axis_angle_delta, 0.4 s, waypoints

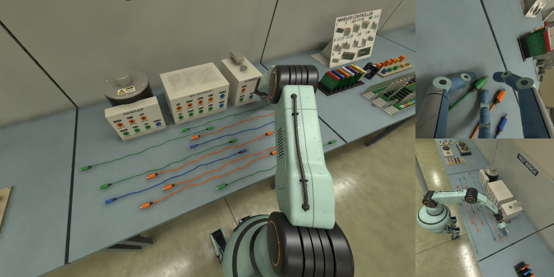R 566 -494 26, 14 -77 -62, -80 -46 39, 36, tips 0 -26 146, 22 13 146, -22 13 146. Base. Head -22 55. Camera 39 183 670, 53 -21 -82, -38 -93 0

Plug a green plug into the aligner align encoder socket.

position: 0.0 0.0 -0.3; gripper: 3.6; thumb: 0.0 -0.1 0.0; index: 0.0 0.0 0.0; middle: 0.0 0.0 0.0
base: 0.0 0.0 0.0
